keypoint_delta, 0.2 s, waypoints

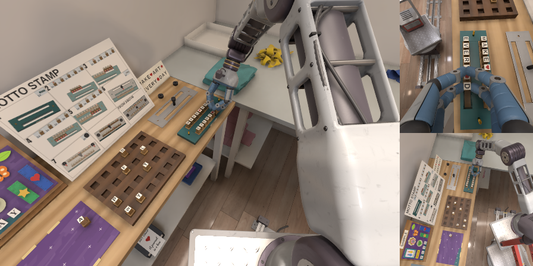R 59 528 545, -34 82 -46, -82 -2 57, 0, tips 18 -5 145, 18 5 145, -18 13 146, -18 -11 146. Base. Head 2 52. Camera 578, 0 79 61, 100 0 0

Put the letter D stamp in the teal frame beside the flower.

R500507501t500513493i500479488m500476488r500524488 B500500500 E501500
